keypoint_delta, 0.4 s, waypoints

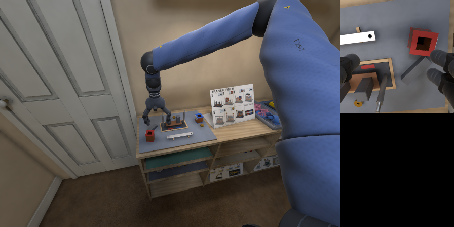R -83 464 553, 1 100 0, -100 1 -2, 100, tips 0 -66 177, 15 56 178, -15 56 178. Camera 629, 0 59 81, 100 0 0

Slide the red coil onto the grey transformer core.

R447556487476501494521499508t500514500i500490500m500490500
